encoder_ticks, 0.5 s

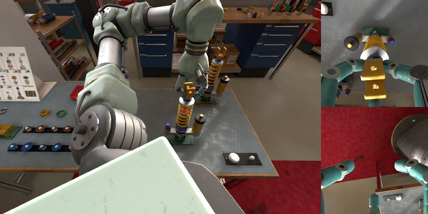R joints 124 72 -89 118 -125 151 60, 335 -372 1131, 0 0 -100, -34 94 0, 73, tips 0 -44 146, 39 22 146, -38 22 146. L joints 123 74 -101 130 -111 123 -161, 324 339 1051, 0 -3 -100, -100 -6 0, 28, tips 0 22 146, 20 -12 147, -19 -11 146. Torso joints 333. Base. Head 61 48. Camera 62 71 1370, 32 59 -74, 88 -48 0
3463,2862,1039,3390,620,3766,2728,73,0,-44,146,39,22,146,-38,22,146,3452,2887,904,3531,790,3446,215,28,0,22,146,20,-12,147,-19,-11,146,333,0,0,2048,2744,2590

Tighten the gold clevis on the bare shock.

3463,2862,1039,3390,620,3766,2728,73,0,-45,146,39,22,146,-38,22,146,3424,2885,940,3530,784,3463,562,42,0,31,146,28,-16,147,-27,-16,146,333,0,0,2048,2743,2590
